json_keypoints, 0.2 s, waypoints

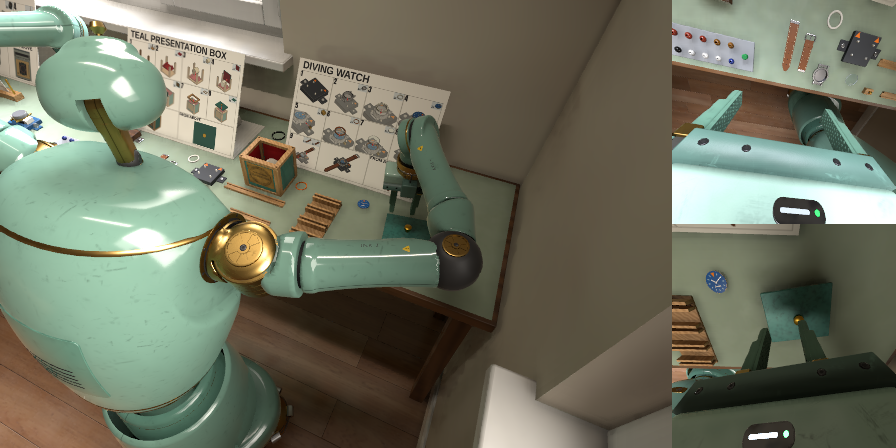R 518 -398 89, 0 1 -100, 27 -96 -1, 39. L 377 348 209, 0 0 -100, 0 -100 0, 110. Base. Camera -121 -505 749, 60 26 -76, 42 -91 2
{"right": {"points": [518.7, -398.7, 209.0, 510.5, -369.6, 89.2, 526.5, -426.4, 88.8]}, "left": {"points": [376.9, 347.9, 329.1, 377.1, 282.8, 209.1, 376.9, 412.8, 209.0]}, "base": [0.0, 0.0, 0.000]}

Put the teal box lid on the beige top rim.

{"right": {"points": [516.8, -423.8, 188.4, 511.1, -395.0, 68.4, 523.1, -452.8, 68.5]}, "left": {"points": [377.2, 348.3, 328.7, 377.4, 283.3, 208.7, 377.2, 413.3, 208.8]}, "base": [-0.1, 0.0, 0.000]}
